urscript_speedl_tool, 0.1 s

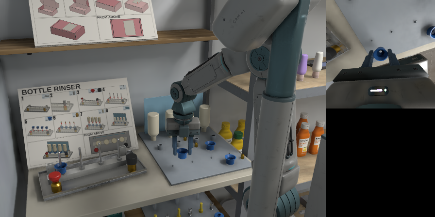R 66 549 943, 0 100 0, 100 0 4, 41. Base. Camera 633, 0 38 93, 100 0 0

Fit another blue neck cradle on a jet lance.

speedl(in_tool([-0.014, -0.207, -0.085, 0.06, 0.02, 0.15]), a=5)
rq_move(162)
set_base([0.000, 0.000, 0.00])
